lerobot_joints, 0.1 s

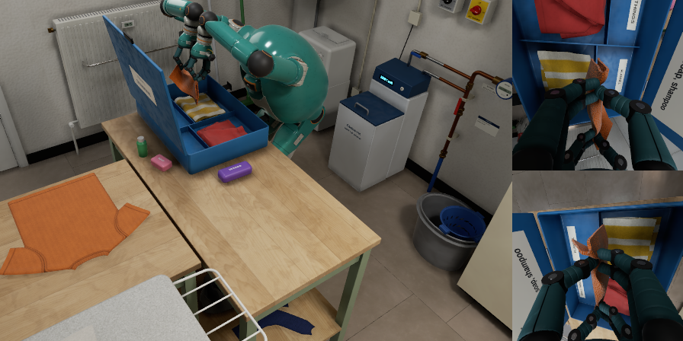R joints 143 56 -67 108 104 -102 -94, 468 -52 1006, 28 0 -96, -96 1 -28, 0, tips 0 -7 143, 12 7 144, -12 6 144. L joints 147 59 -73 108 -74 98 84, 468 60 1008, 28 0 -96, 96 0 28, 0, tips 0 4 142, 12 -5 144, -12 -6 144. Torso joints 305. Base. Camera 1241 1551 1925, -45 -62 -64, -82 56 4
{"right_j1.pos": 142.6, "right_j2.pos": 55.8, "right_j3.pos": -67.4, "right_j4.pos": 107.9, "right_j5.pos": 103.5, "right_j6.pos": -101.7, "right_j7.pos": -93.9, "right_grip.pos": 0, "right_thumb_x.pos": 0.0, "right_thumb_y.pos": -7.3, "right_thumb_z.pos": 142.8, "right_index_x.pos": 11.5, "right_index_y.pos": 6.9, "right_index_z.pos": 144.2, "right_middle_x.pos": -11.5, "right_middle_y.pos": 6.4, "right_middle_z.pos": 144.1, "left_j1.pos": 147.0, "left_j2.pos": 58.7, "left_j3.pos": -73.3, "left_j4.pos": 108.5, "left_j5.pos": -73.7, "left_j6.pos": 97.8, "left_j7.pos": 83.7, "left_grip.pos": 0, "left_thumb_x.pos": 0.0, "left_thumb_y.pos": 3.8, "left_thumb_z.pos": 141.8, "left_index_x.pos": 11.5, "left_index_y.pos": -5.2, "left_index_z.pos": 144.2, "left_middle_x.pos": -11.5, "left_middle_y.pos": -5.6, "left_middle_z.pos": 144.5, "t1.pos": 304.6, "forward.pos": 0.0, "left.pos": 0.0, "turn_left.pos": 0.0}

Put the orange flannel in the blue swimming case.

{"right_j1.pos": 142.6, "right_j2.pos": 55.7, "right_j3.pos": -67.4, "right_j4.pos": 107.8, "right_j5.pos": 103.5, "right_j6.pos": -101.7, "right_j7.pos": -93.9, "right_grip.pos": 0, "right_thumb_x.pos": 0.0, "right_thumb_y.pos": 16.8, "right_thumb_z.pos": 127.1, "right_index_x.pos": 11.5, "right_index_y.pos": -12.8, "right_index_z.pos": 133.6, "right_middle_x.pos": -11.5, "right_middle_y.pos": -12.4, "right_middle_z.pos": 134.3, "left_j1.pos": 147.0, "left_j2.pos": 58.7, "left_j3.pos": -73.3, "left_j4.pos": 108.5, "left_j5.pos": -73.7, "left_j6.pos": 97.8, "left_j7.pos": 83.6, "left_grip.pos": 0, "left_thumb_x.pos": 0.0, "left_thumb_y.pos": -18.6, "left_thumb_z.pos": 127.1, "left_index_x.pos": 11.5, "left_index_y.pos": 13.7, "left_index_z.pos": 134.1, "left_middle_x.pos": -11.5, "left_middle_y.pos": 13.9, "left_middle_z.pos": 134.3, "t1.pos": 304.7, "forward.pos": -0.3, "left.pos": -0.5, "turn_left.pos": 0.0}
